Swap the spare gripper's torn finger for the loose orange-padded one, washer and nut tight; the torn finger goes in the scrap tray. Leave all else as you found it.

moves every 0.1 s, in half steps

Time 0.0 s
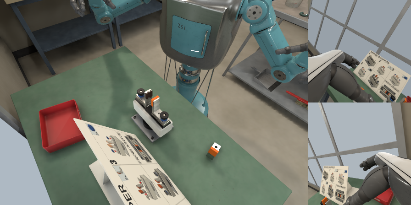C552 R454568400558546433434479428096t515488623i521606624m504606625e432614488 L596580346407535489491505599096t515512623i521394624m504394625e649634400

hold
B503505500
B510516500
B518528500
B523536500
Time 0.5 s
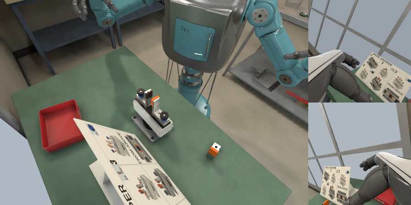C552 R459568391558546433434479428096t515488623i521606624m504606625e436614481 L601580337407535489490505599096t515512623i521394624m504394625e652634393

B523536500
B518527500
B509513500
hold
hold
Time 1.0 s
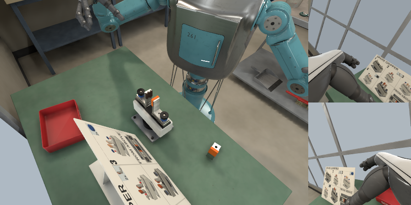C552 R464568380558546433434479428096t515488623i521606624m504606625e442614468 L606580326407535490491505599096t515512623i521394624m504394625e659634380

hold
hold
hold
hold
hold
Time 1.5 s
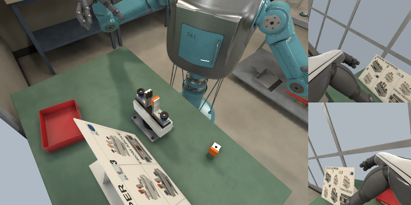C552 R464568380558546433434479428096t515488623i521606624m504606625e442614468 L606580326407535489491505599096t515512623i521394624m504394625e658634381

hold
R509508494509506502500t500504501i500496501m500496500 L489510497498506492500
R517518485518512505500t500510501i500490501m500490500 L476518494493512483500
R523524479525516508500t500511501i500488501m500488500 L466526491491516475500
R527528476527520509500t500513500i500488500m500488500 L462532490489520474500
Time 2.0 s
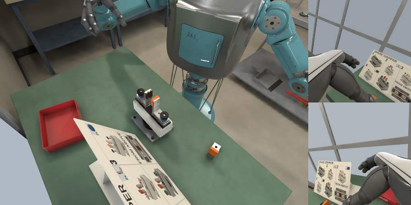C552 R467573377550558435428486432081t515499624i521594626m504595625e441609465 L600585325412547496501511599096t515512623i521394624m504394625e660632380

R526530474529522509500t500512500i500489500m500488500 L459532488488520472500
R528530474529522509500t500512500i500489500m500488500 L459532488488520472500
R528528474529520509500t500512500i500489500m500488500 L458532489488520472500
R528528474530520511500t500506500i500497500m500499500e512454437 L458532491488520472500
R528530474530520511500t501523496i500486498m500493498e513448441 L460532490490520472500
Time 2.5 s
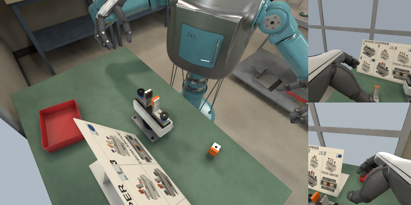C552 R474581370532578446417496445050t515515624i521579626m504581625e442598449 L590595322427569505524518595096t515512623i521394624m504394625e662625375

R528530474529520509500t500501500i500497500m500496500e516444444 L460532490490520472500
R528530474529520509500t501510499i500491499m500493500e522446444 L458532491488520472500
R528530474529520509500t499492501i500504500m500500501e526444445 L456532491488520472500
R530532473530520511500i500504500e529436448 L458532491488520472500
R528532472530520511500e533426454 L458534489488520472500
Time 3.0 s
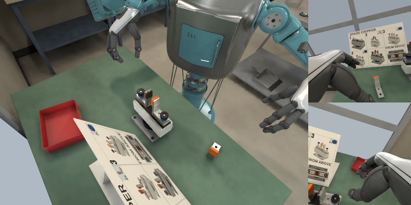C552 R481591364516592465408501461043t515519624i521576625m504577625e448583434 L579605320450586510546517587096t515512623i521394624m504394625e664613367

R528530472529520509500t500497500e540422456 L456532491489520474500
R526530474529520509500e546430456 L457532493489520474500
R524532475529520509500e554440454 L458534491488520472500
R522530475529520509500e559444457 L456534491488520472500
R521528478527520507500e560454461 L454534492488520472500
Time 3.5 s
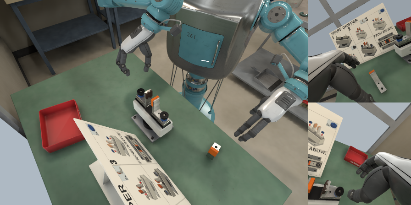C552 R487599358504599490402502480045t515517624i521577625m504577625e461565422 L569614317476597507566511575096t515512623i521394624m504394625e655609357

R518524481523518508500e560466463 L456534491489520474500
R514528484516512506500e546478473 L459532493489518474500
R513536486e527490484 L461530494489518476500
R508542492502502499500e512496492 L468524496492514479500
R503538497e504496499 L479516498494510487500
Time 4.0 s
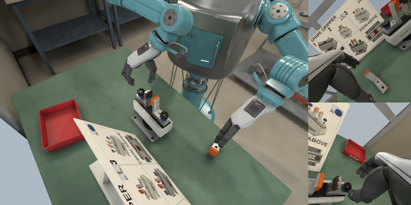C552 R490608355500600500401500489045t515517624i521577625m504577625e471560416 L560622315498600501578500563096t515512623i521394624m504394625e640611349

R502522501e502496499 L489508499496504493500
hold
L500500500500500500500
hold
R500504500
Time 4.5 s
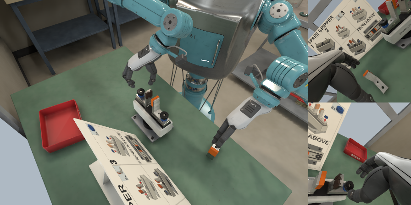C552 R490610355500600500401500488045t515517624i521577625m504577625e472559416 L559623315500600500578500562096t515512623i521394624m504394625e638610348

R498524501e498500501
R497546503e498502501
R495550504
R495544504
R497528503 L500500500
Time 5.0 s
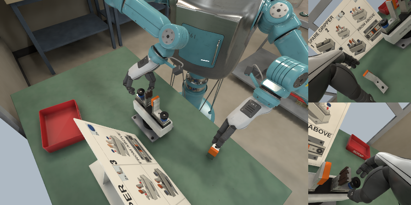C552 R489621356500600500401500488045t515517624i521577625m504577625e471562416 L559623315500600500578500562096t515512623i521394624m504394625e638610348

R501510502500498500500
R500500500
hold
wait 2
Rt500506500i500495500m500494500
Rt500511500i500489500m500489500
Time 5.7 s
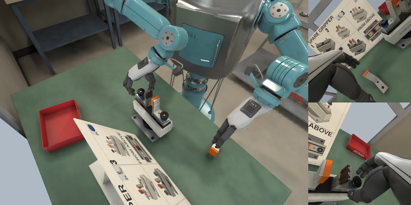C552 R489621356500600500401500487043t515518624i521576625m504576625e470562416 L559623315500600500578500562096t515512623i521394624m504394625e638610348

Rt500511500i500489500m500488500
Rt500501500i500498500m500499500
Rt501512497i500492498m500496498
R500500500500498500500t503532488i499479493m500489496
R500500500500478500500t506547475i499469486m501482493
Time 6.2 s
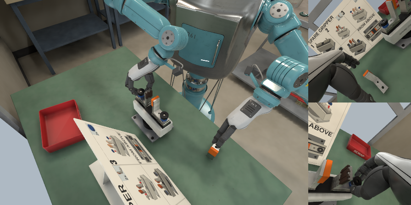C552 R489621356500600500401500487020t515530623i521565625m504565624e470562416 L559623315500600500578500562096t515512623i521394624m504394625e638610348

R498500501500456500500t507546473i498468484m501484493
R498500501500444500500t507547472i499467484m501483493
R498500501500442500500
R498500499500442500500t506544475i498469485m501484493
R498500499500442500500t505539479i498473488m501486494
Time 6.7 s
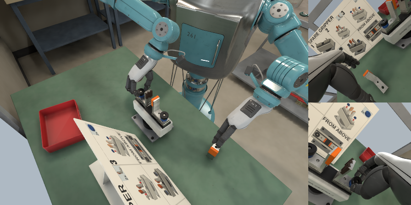C552 R489621356500600500418500443018t516531624i521564625m504563625e461561424 L559623315500600500578500562096t515512623i521394624m504394625e638610348

R498500501500442500500t503534484i499478491m501489495
R498500499500446500500t502528489i499482494m500491497
R498500499500466500500t502524491i497485495m500492497
Rt502521493i498487496m500493498
Rt502519494i498488496m500494498
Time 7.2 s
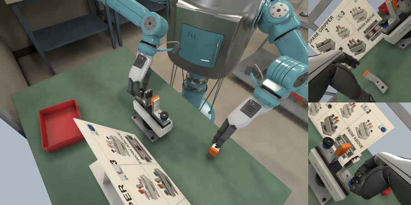C552 R489621356499600500443500418020t515530624i522564625m504564625e454562430 L559623315500600500578500562096t515512623i521394624m504394625e638610348

R498502499
Rt501516495i499490497m501495498
Rt500506498i500497499m500499499
Rt500499500i500501500m500501500
Ri500501500m500501500
Rt500499500i500502500m500502500
Rt500499500i500503500m500503500
Rt500495500i500506500m500506500
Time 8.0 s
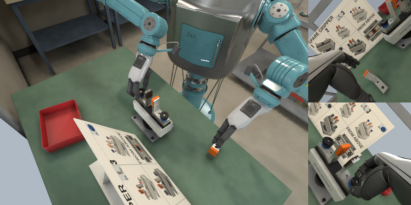C552 R489621356499600500443500418027t515526624i521568625m504567625e454562430 L559623315500600500578500562096t515512623i521394624m504394625e638610348

Rt500494500
Rt500496500i500502500
Rt500499500
R502500501t500501500
R513498509500512500500
R523498515500526500500
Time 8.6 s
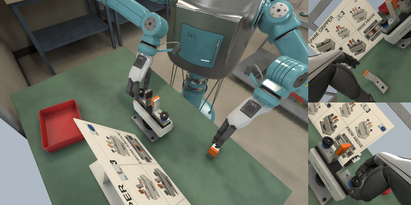C552 R490621356500600500440500420034t515522624i521571625m504571625e455562430 L559623315500600500578500562096t515512623i521394624m504394625e638610348

R532498497500532500500
R533500478499530498500
R517500471500524500500i499498500
R490502472502518499500m501492499
R468502475500510500500m501494499
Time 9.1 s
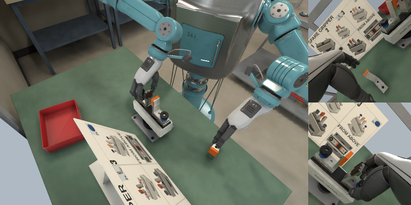C552 R493621352500600500423500436035t515522624i521571625m504572625e463562421 L559623315500600500578500562096t515512623i521394624m504394625e638610348

R464500483500504500500m500499500
R469500502m500501500
R477500523
R474500532m500501500
R470500535t495501500
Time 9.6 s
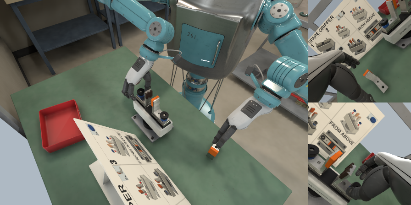C552 R487621353500600500422500438039t521518625i521571625m504571625e459562425 L559623315500600500578500562096t515512623i521394624m504394625e638610348

R483500536t492505499
R503500534t493508499
R525500531t498504500e499488504
R531500523t501501500e508488498
R532500495t502499500
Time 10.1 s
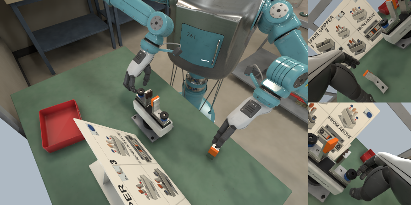C552 R488621362500600500422500438034t513523624i521572625m504571625e457560429 L559623315500600500578500562096t515512623i521394624m504394625e638610348

R531500469t502499500
R538500458
R539502462i502493499
R518502468i501493499
R489502474i500498500m501492499
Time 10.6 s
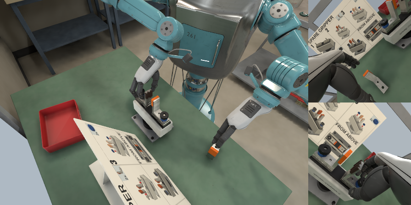C552 R494621353500600501421500438036t515522624i521570625m504575626e464561421 L559623315500600500578500562096t515512623i521394624m504394625e638610348

R469500477i500501500m501493499
R464498483m500499500
R471500502
R477500523
R474500532m500501500
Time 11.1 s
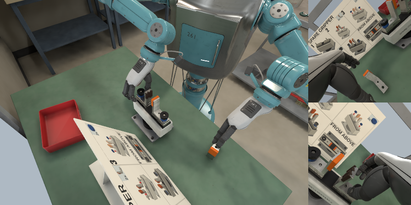C552 R488621352500600500422500438036t519521625i521571625m504571625e461561424 L559623315500600500578500562096t515512623i521394624m504394625e638610348

R470500533t495502500
R482500534t493505499
R503500534t494508499
R523500531t498504499
R531500523t501501500
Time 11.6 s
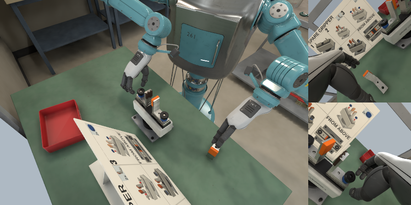C552 R486621361500600500422500438034t513523624i521571625m504571625e456560429 L559623315500600500578500562096t515512623i521394624m504394625e638610348

R532500495
R533500468
R540500458t501499500
R538500463i501492500
R516500469i500493500m501495499
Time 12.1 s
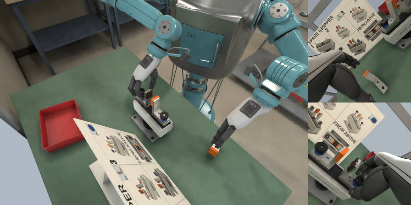C552 R494621355499600500421500438038t515522624i521572625m503578627e463561422 L559623315500600500578500562096t515512623i521394624m504394625e638610348

R489502474i500499500m501491498
R469502477
R464500483m500499500
R469500502
R477500523m500501500
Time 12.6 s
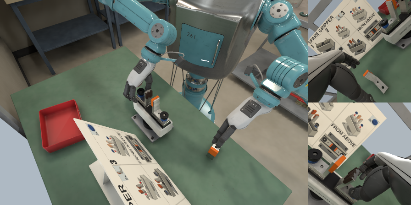C552 R488621350500600501422500438034t517522624i521571625m504570625e462562422 L559623315500600500578500562096t515512623i521394624m504394625e638610348

R474500532m500501500
R472500533t495502500
R483500536t492506500
R503500534t493509499
R523500531t498504499
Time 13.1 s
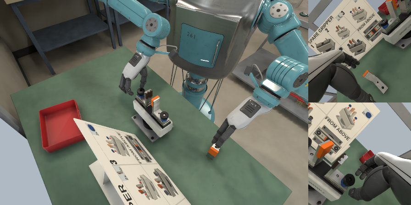C552 R485621359500600500422500438034t514522625i521571625m504571625e456561429 L559623315500600500578500562096t515512623i521394624m504394625e638610348

R531498523t501500500
R532498495
R533500468t502499500
R540502458
R537502463i501492499
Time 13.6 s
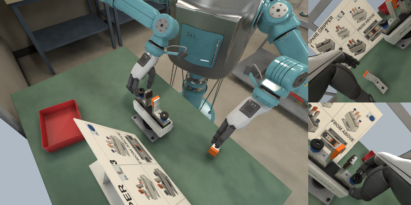C552 R492621357499600500421500439038t515523624i521575626m503576626e461561424 L559623315500600500578500562096t515512623i521394624m504394625e638610348

R516500469i500494499
R489500474i500499500m501491499
R469500477m500494499
R464502483i500501500m500499500
R469502502m500501500
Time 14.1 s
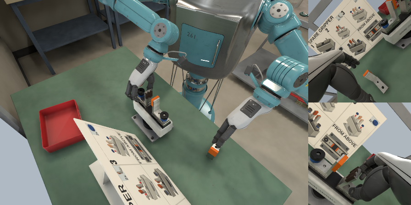C552 R489621350500600501422500438033t515523624i521570625m504570625e463562422 L559623315500600500578500562096t515512623i521394624m504394625e638610348

R477500523e478488525
R474498532e473490530
R470500533t494501500e474496528
R483500536t492505500
R504500536t493509499
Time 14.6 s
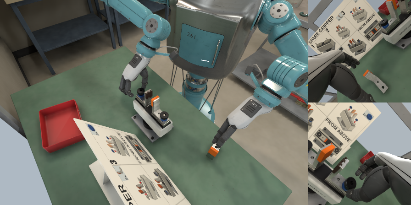C552 R484621357500600500422500438037t515519625i521571625m504571625e457560428 L559623315500600500578500562096t515512623i521394624m504394625e638610348

R523500531t498505499
R531500521t501501500
R532500495t502499500
R533500470
R538500458
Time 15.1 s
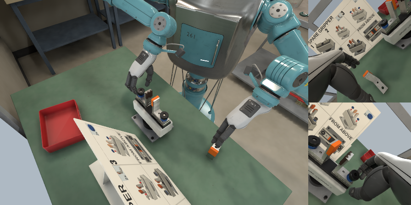C552 R490621359499600500421500439037t515523624i521577626m504571625e460560426 L559623316500600500578500562096t515512623i521394624m504394625e638610348

R539500462i501492499
R516500469i500494499
R489502474i500499500m501492498
R471500477m500494498
R464500483m500499500
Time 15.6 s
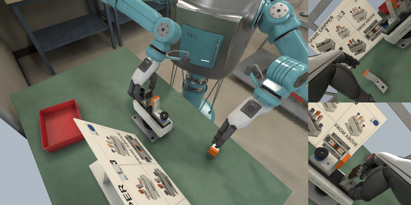C552 R491621351500600501422500438033t515523624i521570625m504570625e464561421 L559623315500600500578500562096t515512623i521394624m504394625e638610348

R469500502i500501500
R477500523m500501501
R474500532
R470500533t494501500
R483500536t492505500
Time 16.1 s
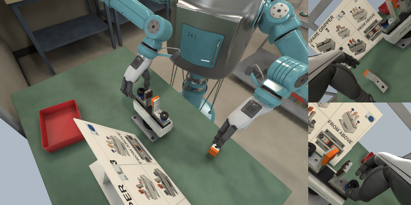C552 R485620355500600500422500438041t519516625i521571625m504571625e458561427 L559623315500600500578500562096t515512623i521394624m504394625e638610348

R501500533t493509499
R510500522t498504499
Rt501501500
Rt502499500
hold
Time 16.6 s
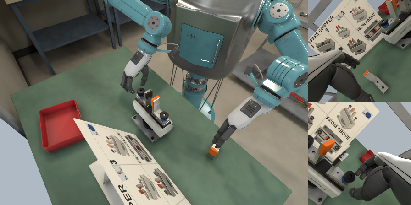C552 R485620360500600500422500438034t514523624i521571625m504571625e456560429 L559623315500600500578500562096t515512623i521394624m504394625e638610348

R502500501
R515500510
R527500515
R531500494
R533500468
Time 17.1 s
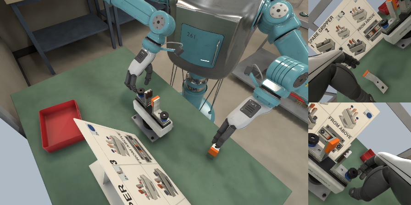C552 R489620361499600500421500438036t515522624i521575625m504571625e458560427 L559623316500600500578500562096t515512623i521394624m504394625e638610348

R538500458i500495500
R538502463i501491500
R516502469i500493499
R489502474i500499500m501491498
R469500477m500493498
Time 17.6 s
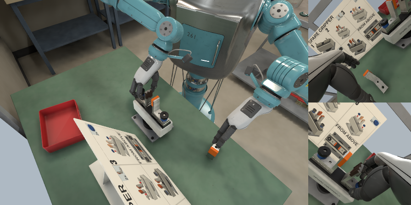C552 R493621352500600501422500438033t515522624i521569625m504572626e464561421 L559623315500600500578500562096t515512623i521394624m504394625e638610348

R464500483i500502500m500499499
R470500504m500501500
R477500523
R474500532
R470500533
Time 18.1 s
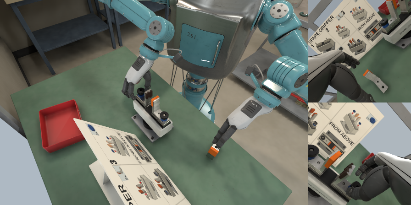C552 R487620353500600500422500438039t520518625i521571625m504571625e459561425 L559623315500600500578500562096t515512623i521394624m504394625e638610348

R482500534t493505499
R505500534t494508499
R525500531t499504500
R531498523t501501500
R532500495t502499500
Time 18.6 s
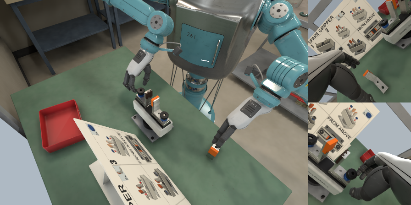C552 R488620362500600500422500438033t514523624i521572625m504571625e456560429 L559623315500600500578500562096t515512623i521394624m504394625e638610348

R533500468e531496469
R538500458e538496465
R537502463i501492499
R516502469i500493499
R489502474i500498500m501492498
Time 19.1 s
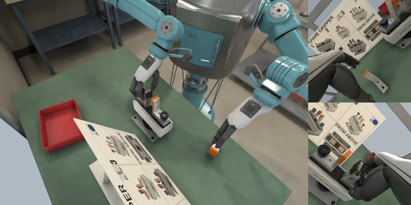C552 R494620353500600501421500438036t515522624i521570625m504575626e464560421 L559623315500600500578500562096t515512623i521394624m504394625e638610348

R471500477i500501501m500493499
R464500483m500499500
R469500502i500501500
R475500523
R474500532m500501500
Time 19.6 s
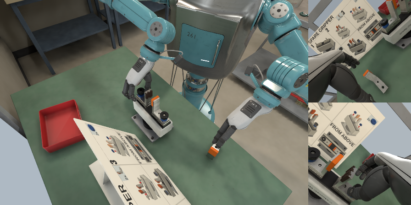C552 R488620352500600500422500438036t520521624i521571625m504571625e461561424 L559623315500600500578500562096t515512623i521394624m504394625e638610348

R472500533t495502500
R483500536t492506499
R504500536t493509499
R523500531t498504500
R531500523t501500500
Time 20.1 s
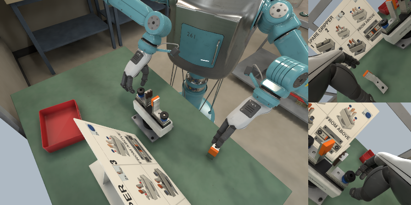C552 R486620361500600500422500438033t513524624i521571625m504571625e456560429 L559623315500600500578500562096t515512623i521394624m504394625e638610348

R532500495t502499500
R533500468t502499500
R540500458
R539500462i501492499
R516500469i500493499
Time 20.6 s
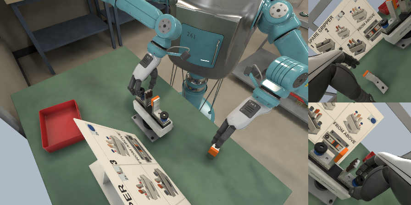C552 R494620355499600500421500438038t515523624i521572625m504579626e463560422 L559623315500600500578500562096t515512623i521394624m504394625e638610348

R489502474i500498500m501491499
R469502477i500501500m500493499
R464500483m500498500
R469500502m500501500
R477500523
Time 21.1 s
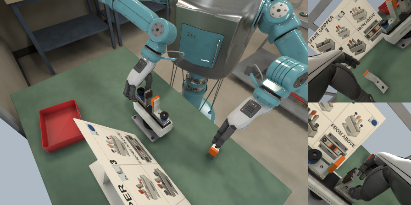C552 R488620350500600501422500438034t517522624i521571625m504570625e462561423 L559623315500600500578500562096t515512623i521394624m504394625e638610348

R474500532
R470500533t495502500
R482500534t493505499
R505500534t495508499
R525500531t499503499
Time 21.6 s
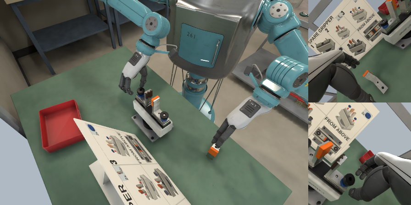C552 R485620359500600500422500438034t514522624i521571625m504571625e456560429 L559623315500600500578500562096t515512623i521394624m504394625e638610348

R531498523t501500500
R532500495
R533500468
R538502458
R536502465i500492499
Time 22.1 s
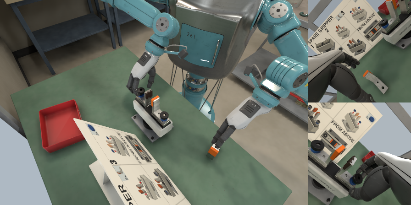C552 R492620356499600500421500438039t515523624i521575625m504577626e461560424 L559623315500600500578500562096t515512623i521394624m504394625e638610348

R515502471i500494500
R485502477i500499500m500492498
R467502478m500494499
R464500483m500499500
R471500502i500501500
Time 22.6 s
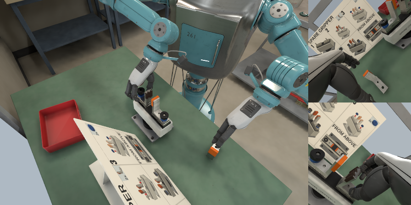C552 R489620350500600501422500438033t515522624i521571625m504570625e463562422 L559623315500600500578500562096t515512623i521394624m504394625e638610348

R477500523m500502500
R474500532
R470500533
R486500531t496507499e480490524
R508500529t499507499e495490512
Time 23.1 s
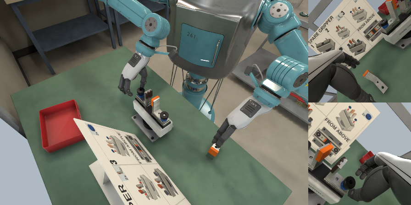C552 R484620357500600500422500438036t514521624i521571625m504572625e457561428 L559623315500600500578500562096t515512623i521394624m504394625e638610348

R523500508t500503500e509494494
R525502485t501500500
R518502476
R512502484
R507500494
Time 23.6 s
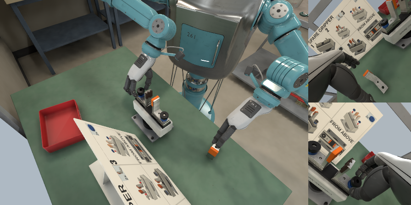C552 R489620356500600501422500438034t515523624i521571625m504572625e460560425 L559623315500600500578500562096t515512623i521394624m504394625e638610348

hold
hold
Rt500502500i500498500m500498500
Rt500504500i500496500m500496500
Ri500496500m500496500
R498500501500498500500t500504500i500496500m500496500
